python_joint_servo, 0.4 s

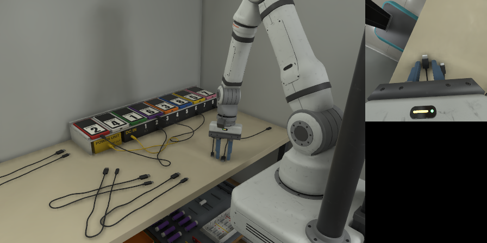R joints 9 29 138 21 21 -154, 379 -19 14, -10 15 -98, 82 58 0, 28. Torso joints 544. Base. Camera -250 708 600, 69 -58 -43, -65 -76 0
arm.servo_j([0.149, 0.504, 2.413, 0.365, 0.371, -2.686])
arm.gripper.move(0.028)
torso.move(0.544)
base.move(0.000, 0.000, 0.000)

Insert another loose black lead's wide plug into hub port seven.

arm.servo_j([0.147, 0.504, 2.415, 0.367, 0.369, -2.686])
arm.gripper.move(0.000)
